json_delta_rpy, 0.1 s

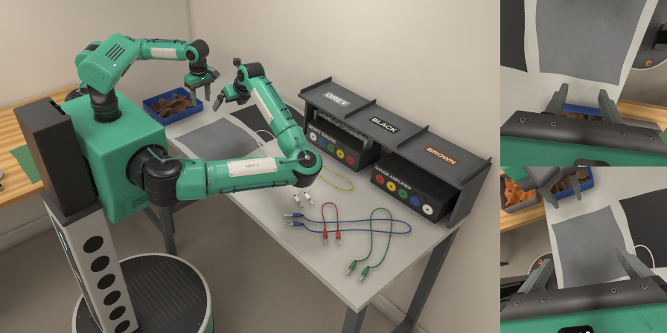R 513 12 1048, -1 58 -82, 99 -12 -10, 110. L 502 180 993, 0 0 -100, -100 3 0, 52. Base. Camera -333 -1076 1891, 51 58 -64, 75 -66 0

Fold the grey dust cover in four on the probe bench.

{"right": {"position": {"x": -1.6, "y": -3.9, "z": -10.2}, "rotation": {"roll": -4.9, "pitch": -0.4, "yaw": 1.1}}}
